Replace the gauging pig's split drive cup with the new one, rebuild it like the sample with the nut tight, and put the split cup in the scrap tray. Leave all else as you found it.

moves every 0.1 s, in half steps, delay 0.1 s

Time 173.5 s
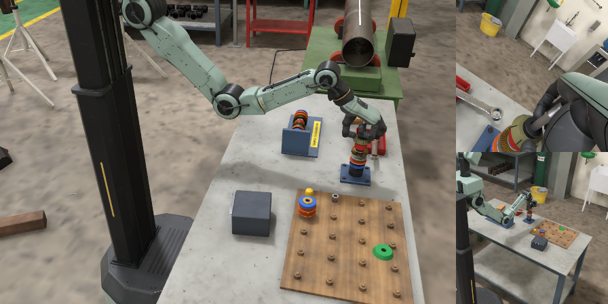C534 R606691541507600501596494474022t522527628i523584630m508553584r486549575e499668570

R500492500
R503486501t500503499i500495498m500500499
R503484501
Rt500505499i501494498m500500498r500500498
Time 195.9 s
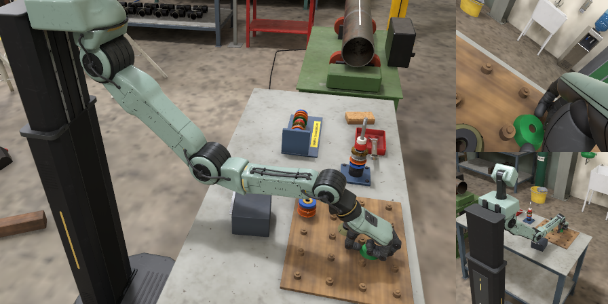C534 R595726452507600502596494472029t522523629i522590631m508552590r486548580e485677492

Rt500501500i500499500
Rt500505500i500496500
hold
Ri500495500
Rt500500499i500498499
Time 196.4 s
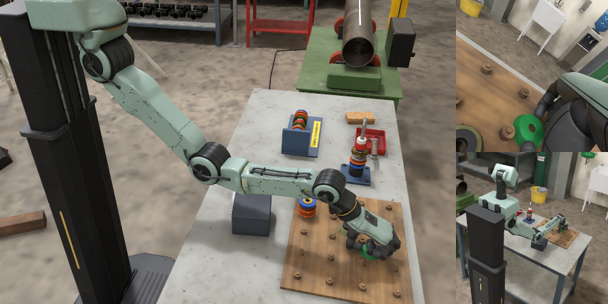C534 R595725452507600502596494472025t522526629i522587631m508552590r486548580e485677492

Rt500502499i500496498m500500498r500500498
Ri501496498m500500496r500500496
Rt501504500
Rm500500496r500500497
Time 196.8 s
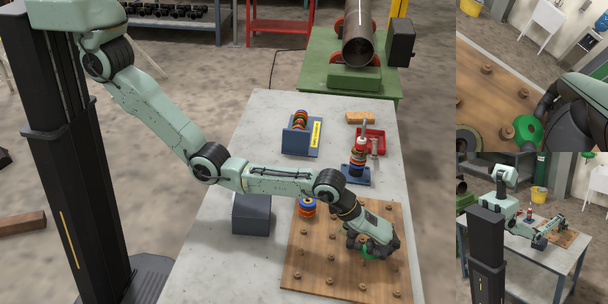C534 R595725452507600502596494472024t522526628i522585630m508552587r486548577e485677492

Rm500500496r500501497
Rt500504499
R500496500i500496500r500501498
R500490500
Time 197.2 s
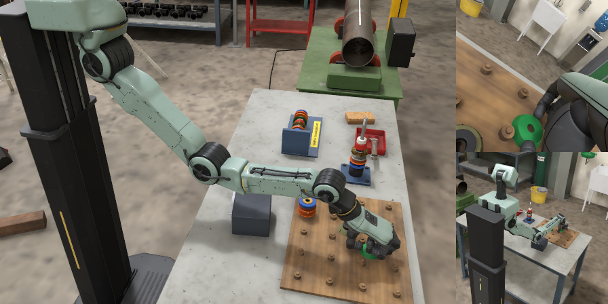C534 R594725452507600502596494472023t522527629i523585630m508552583r486549574e485677492

R500488500t500503499
R501488502t501505499i501495499m500501498r500500499
R501492502r500501498
R500496500t500506499i501494498m500501497r500501497
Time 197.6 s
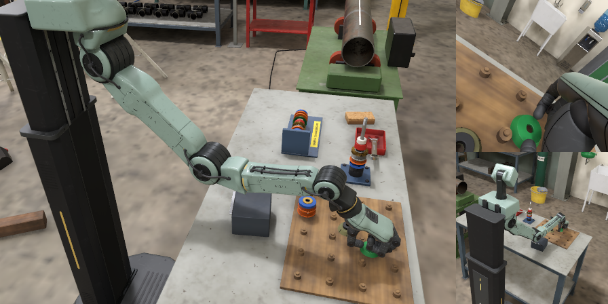C534 R595723452507600502596494472022t522528629i522584631m508553581r486550572e485677492

Rt500507498i501493497m500500497
hold
R500496500m500500497r500501498
R500476500
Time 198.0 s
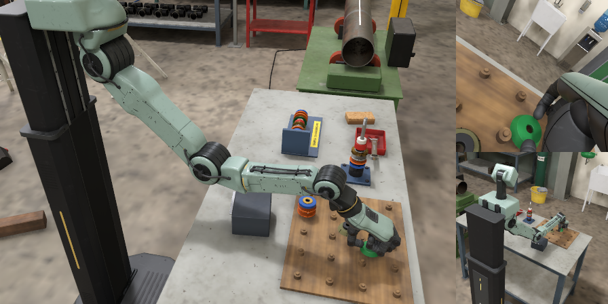C534 R594723452507600502596494472022t522528629i522584631m508553578r486551570e485677492

R501454504
R504438524500496500500
R507430549500494500500
R509432569501492502500
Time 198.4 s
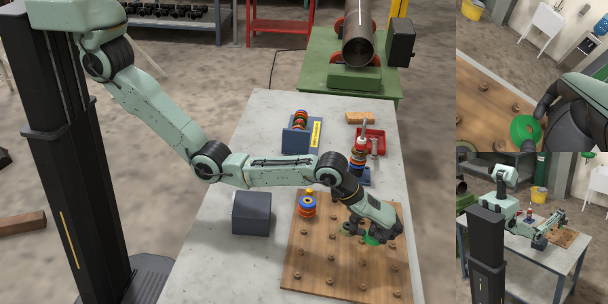C534 R595712456507600502596493473022t522528629i522584631m508553576r486552568e486676493

R511438579501490502500
R512440583503490501500
R511440585503490501500
R509438586502490499500
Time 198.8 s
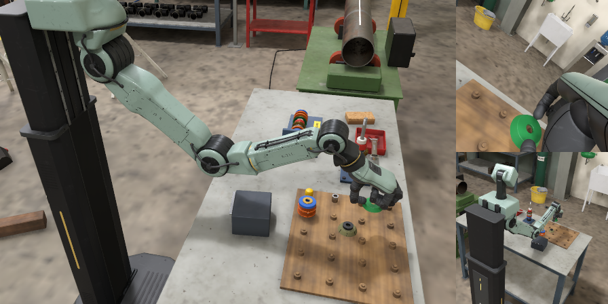C534 R598697473507600503598494480022t522528629i522584631m508553576r486552568e490675498

R510438588502492499500
R512438587503492501500
R511438585503490501500
R511440585503490501500
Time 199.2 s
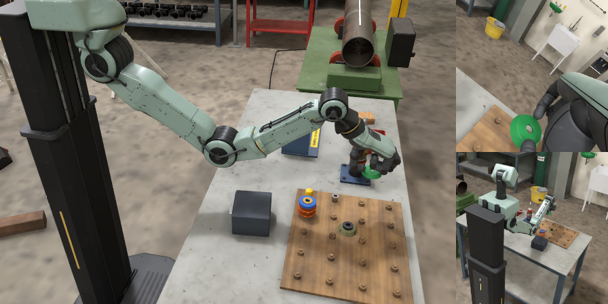C534 R600684492507600504599493486022t522528629i522584631m508553576r486552568e494672506

R511440585503490501500
R511446585502492499500
R511454585502492499500
R512468587
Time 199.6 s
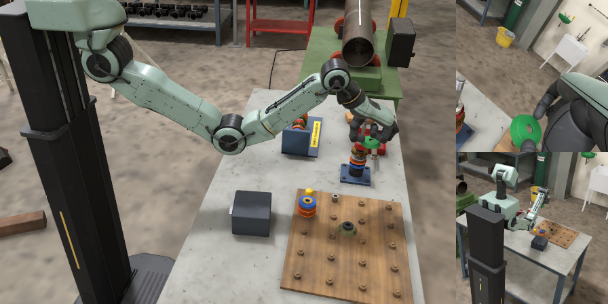C534 R602671512507600505600493493022t522528629i522584631m508553576r486552568e500666514

R512480589500496500500
R512490589
R510496583
R508502571
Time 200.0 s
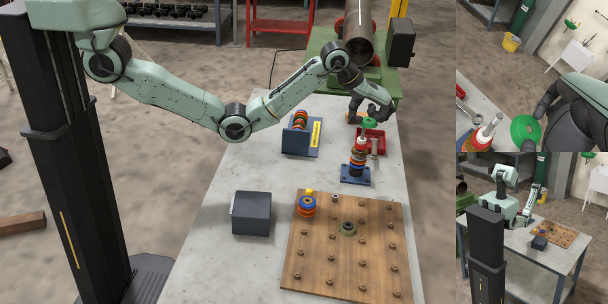C534 R605667531507600506600493496022t522528629i522584631m508553576r486552568e503662524

R507502555
R504502530
hold
hold
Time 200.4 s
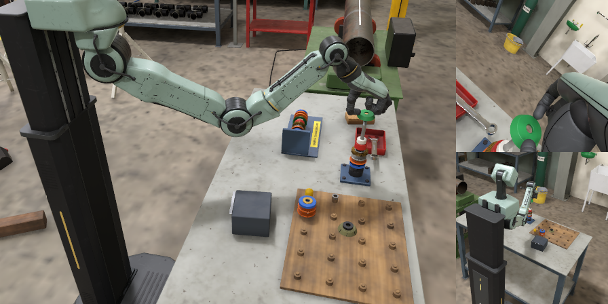C534 R606668541507600506600494495022t522528629i522584631m508553576r486552568e504661531

hold
R500504500498500501500
R500510500494500500500
R500512500494500500500
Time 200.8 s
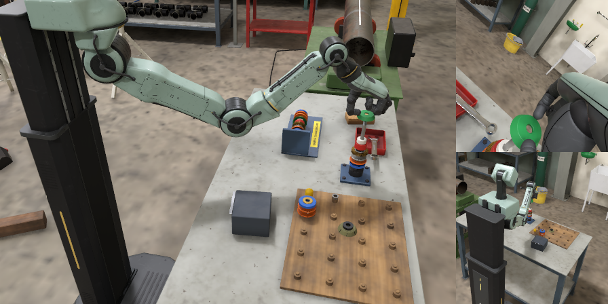C534 R606669541507600504600493496022t522528629i522584631m508553576r486552568e504662531

R500510500494500500500
R499510498
R499508498498500501500
R502504499
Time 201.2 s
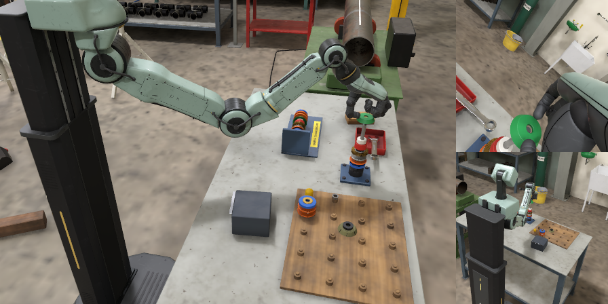C534 R606671541506600501600494496022t522528629i522584631m508553576r486552568e503662532

R503502503
R499502503
R497502503
R496502501
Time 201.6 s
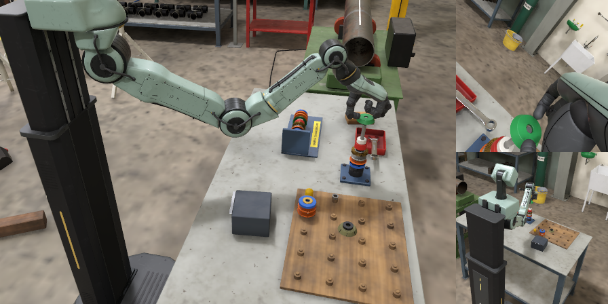C534 R606671541506600500600494496022t522528629i522584631m508553576r486552568e503663532

R497500499
hold
R499502498
R501504497
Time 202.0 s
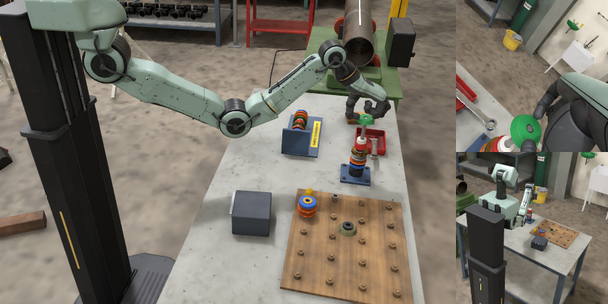C534 R606672541506600501600494496022t522528629i522584631m508553576r486552568e503663532

R500506500
hold
hold
hold
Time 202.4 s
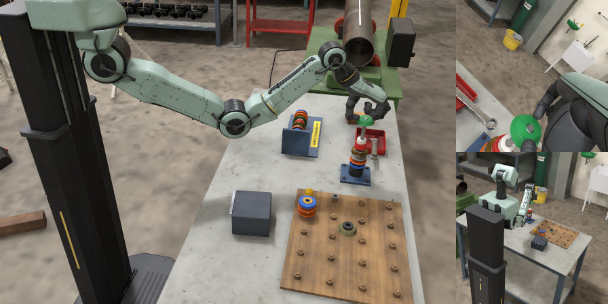C534 R606673541506600501600494496022t522528629i522584631m508553576r486552568e502664532

R500518500
R500536500
R500546500
R500548500
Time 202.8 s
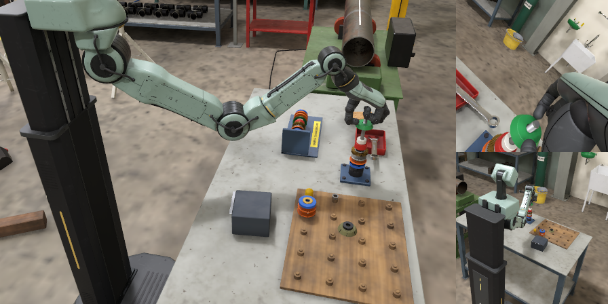C534 R606678541506600500600494496022t522528629i522584631m508553576r486552568e501665532

R500548500
R500546500
R500534500
R500524500
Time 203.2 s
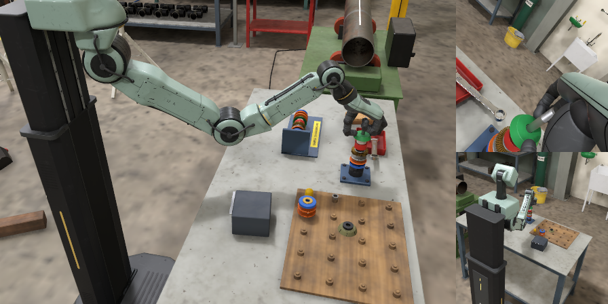C534 R606688541506600501600494496022t522528629i522584631m508553576r486552568e498670532

Rt502507498i501493498m500501499r500500499
Rt502506498i501494498
R500500500t500502500i500498500m500499500r499500500
Rt499500500i500501500m500499501r500500501
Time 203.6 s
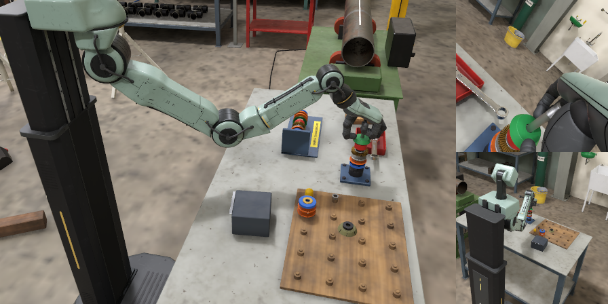C534 R606690541506600501600494496022t523528629i522584631m508554575r486552567e497671532

Rt499499500
Rt500498500i500502500
Rt500497500i500503500m500500503r500499502
Rt500496500i500504500m500499507r500498506
Rm500499509r500497508
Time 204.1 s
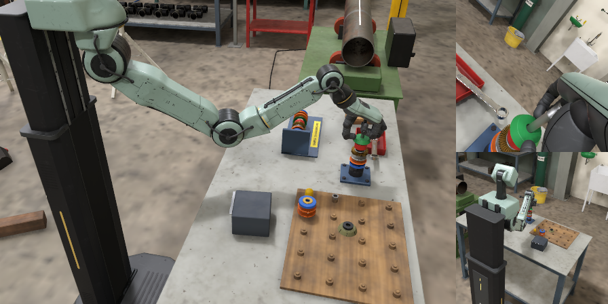C534 R606690541506600501600494496025t522526629i522587631m508553578r486551569e497671532

Rm500500507r500498508
Rm500500506
Rr500500503
hold
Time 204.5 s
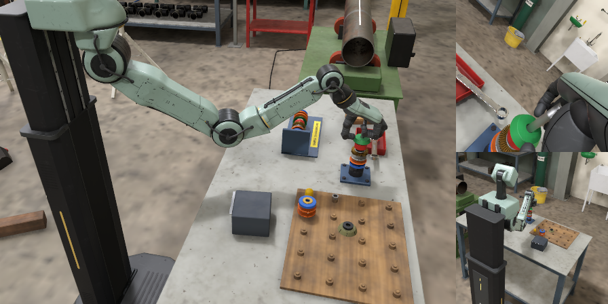C534 R606690541506600501600494496028t522523629i522589631m508552587r486548578e497671532

Rm500500501
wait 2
R498480501
R498460501
R500444500
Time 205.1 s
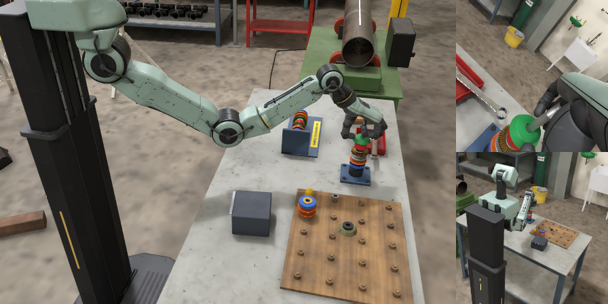C534 R606687541506600501600494496028t522523629i522589631m508552589r486548579e498670532

R500436500
R502430499
R502432499
R500436500
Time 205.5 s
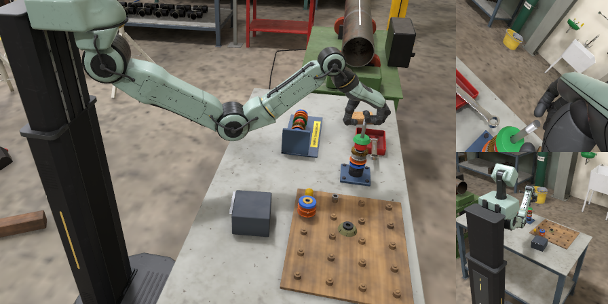C534 R606675541507600501600493496028t522523629i522589631m508552589r486548579e502665532

R499446496
R493470479
R485494457
R477510430
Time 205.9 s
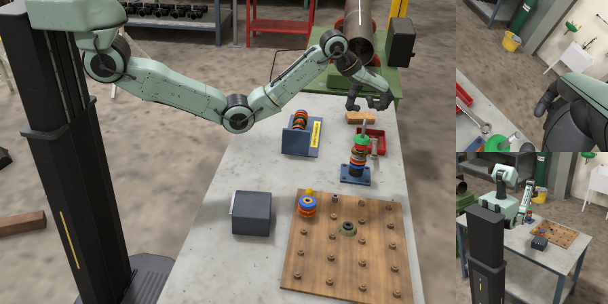C534 R605664539507600500600493496028t522523629i522589631m508552589r486548579e505659531

R471518413502502499500t500501500i500499500
R469528405503504501500t500502500
R469542407504506501500t500505499i500496498m500500497r500500498
R472556414504508501500t500501500i500499499m500501500r500500501
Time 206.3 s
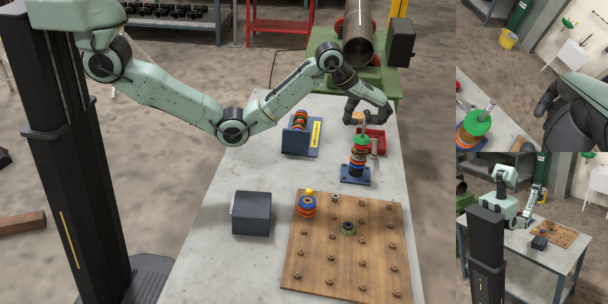C534 R600668521507600501600493494027t522524629i522589631m508552589r486548579e501666521

R473566423504510501500t500501500i500498500m500500501r500500501
R474568426506510500500r500500501
R475572424506512500500t500503499i500496499m500500498r500500497
R475572424506512500500t500502500i500498500m500500501r501500500
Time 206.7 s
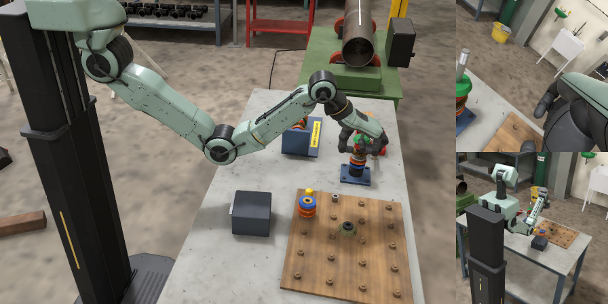C534 R593681503507600505599494487024t522526629i522586630m508552589r486548580e492676512

R474572426506510498500i500498500m500501500r501500500
R476570426506510498500t500500501i500500501m500500501r500500502
R477572428504512501500i500499500
R478574438504510499500t500503499i500497499m500500499r499500499
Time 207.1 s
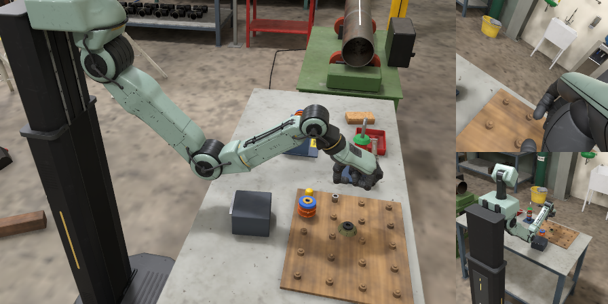C534 R588697487509599509597494479021t522528629i523584630m508553589r487548579e483684505

R482574449504506499500t500501500i500499500m500500501r499500500
R488560466t500503499i500498499m500500499r500500499
R493544481500502500500t500500501i500500501m500500501r500500501
R495524493
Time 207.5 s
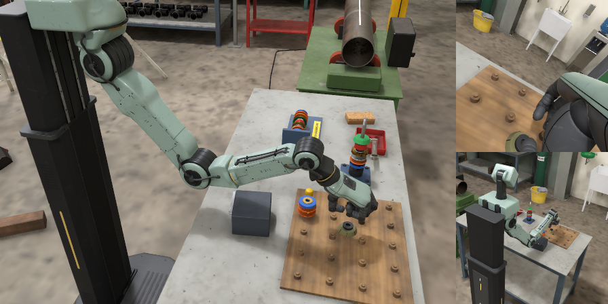C534 R584714475509599512596494474018t522531628i523582630m508553589r486548579e476689501

Ri500501501
hold
hold
R502514499
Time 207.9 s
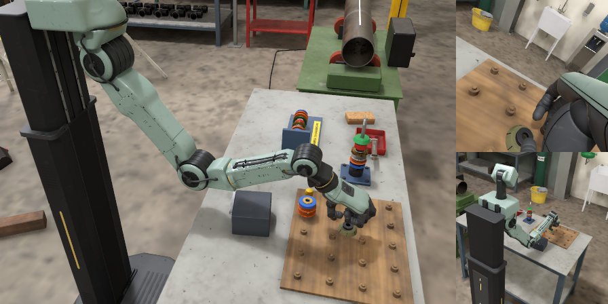C534 R584716475509599512596494473018t522530629i523582631m508553590r486548580e475689502

R503530497
R502534499
R500526500
R500514500
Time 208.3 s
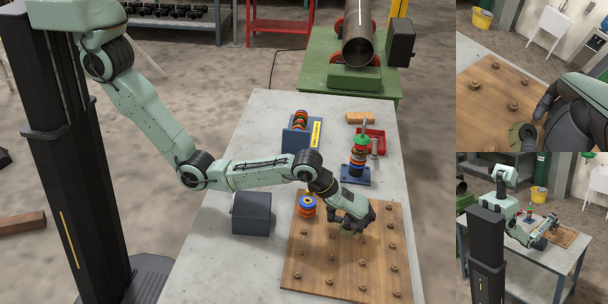C534 R584722474509599512596494473018t522530629i523582631m508553590r486548580e474690502

hold
hold
Rt500502499i500498500
Rt500506499i500495500
hold
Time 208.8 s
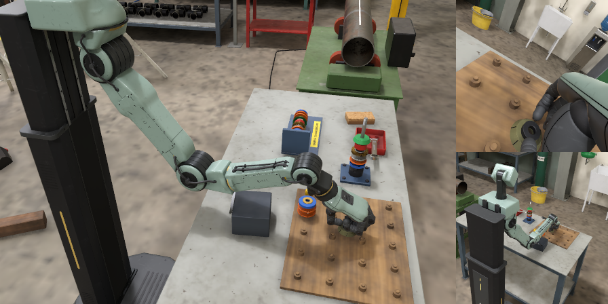C534 R584723474509599512596494473017t522531629i523581631m508553590r486548580e474691502

Ri501495500
Rt500499500i500498500
Ri500498499m500500499r500500499
Rt500501499i500497498m500499496r500500496
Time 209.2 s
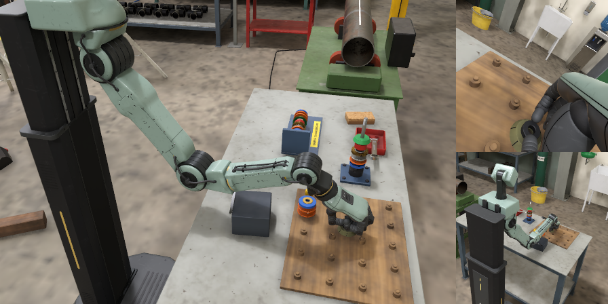C534 R584723474509599512596494473012t522534629i523577631m508553590r486548580e474691502

hold
Rt501503499i501496499m500500496r500500496
Rm500500496r500500497
R500500500m500500496r500500497
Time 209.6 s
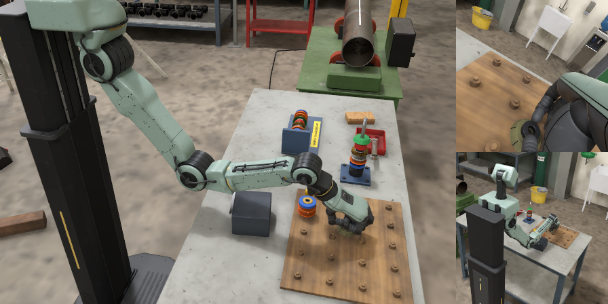C534 R584723474509599512596494473011t522534629i524577630m508552585r486549575e474691502

R500496500m500500496r500501497
R500490500m500500496r500501497
R500486500
R500486500m500501498r500501498
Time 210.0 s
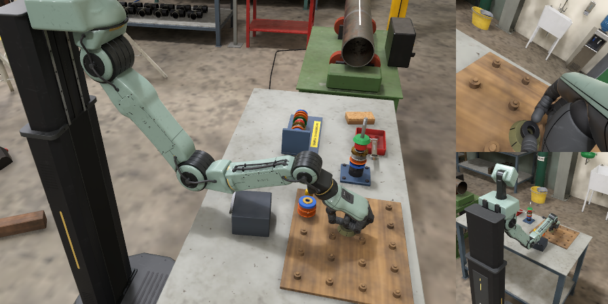C534 R584721474509599512596494473011t523534629i524577631m508552580r486550571e474690502

hold
hold
hold
R500478500
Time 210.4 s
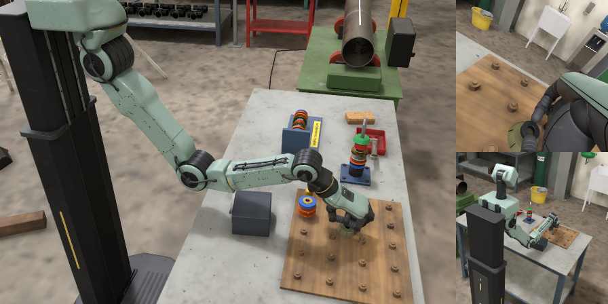C534 R584720474509599512596494473012t523534629i524577631m508553578r486550570e474690502

R501456504
R506436517500498500500
R513426536500494500500
R519424553500492500500
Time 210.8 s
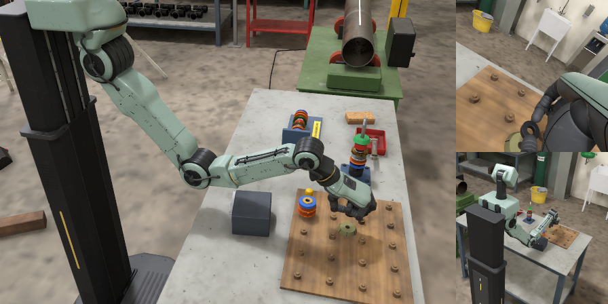C534 R586707478510599512597494475012t523534629i524577631m508553578r486550570e478687502

R521428565500490500500
R521432571501488502500
R523432570501490502500
R525432570500490500500
